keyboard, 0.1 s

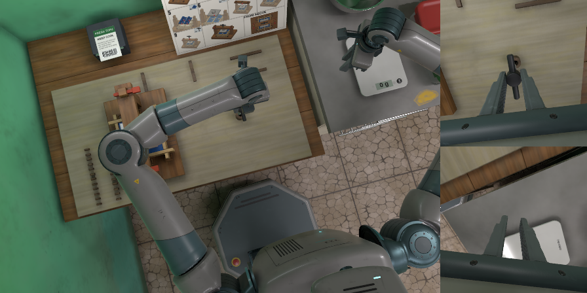R 406 1033 371, 0 100 0, 26 0 96, 24. L 70 1040 228, 0 100 0, 97 0 25, 27. Base. Camera 1199, 0 100 10, 100 0 0

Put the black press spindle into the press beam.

L> a20 r10 s6 x27
